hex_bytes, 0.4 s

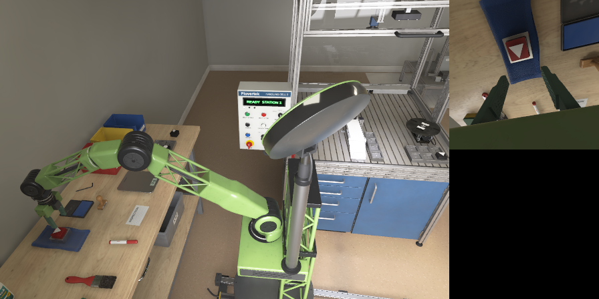R -837 1062 884, -1 100 0, 14 0 99, 64. Base. Camera 1296, -4 62 79, 100 6 0

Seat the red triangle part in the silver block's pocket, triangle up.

703839720800800800621800800800
